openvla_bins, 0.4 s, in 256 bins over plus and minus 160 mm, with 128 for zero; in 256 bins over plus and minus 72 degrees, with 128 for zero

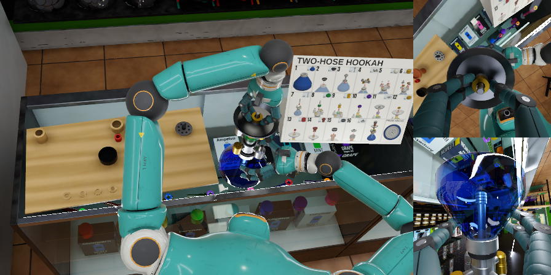R 132 61 1280, -89 -5 45, -31 80 -51, 87, tips 0 -52 146, 12 58 147, -12 46 147. L 135 -53 1107, -7 53 85, 83 50 -25, 21, tips 0 18 146, 12 -21 146, -12 -18 147. Base. Camera 1190, 7 -53 -84

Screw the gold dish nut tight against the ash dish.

128 128 128 128 128 128 145 128 128 128 128 128 128 128 128 128 127 129 128 122 170 196 12 128 128 128 128 128 128 128 128 128 128 128 128
